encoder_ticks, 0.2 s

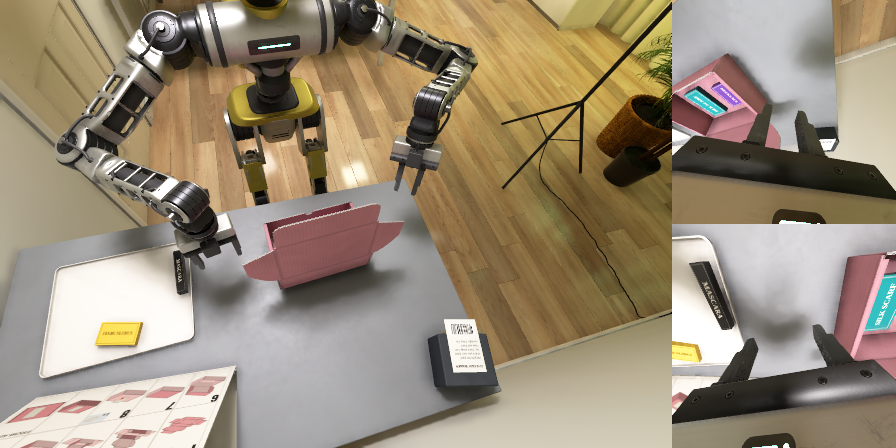R joints 57 49 -59 103 66 -95 38, 461 -241 115, 11 0 -99, -14 99 -1, 78. L joints 50 64 -46 122 70 -84 12, 436 244 183, 35 -17 -92, 60 80 8, 33. Torso joints 393. Base. Camera 799 -104 801, -44 20 -87, 31 95 6
2697,2607,1378,3223,2802,969,2484,78,2622,2771,1522,3439,2844,1091,2185,33,393,0,0,2048

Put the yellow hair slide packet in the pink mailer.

2698,2648,1379,3177,2821,996,2304,78,2622,2770,1522,3439,2844,1090,2186,33,393,0,0,2048
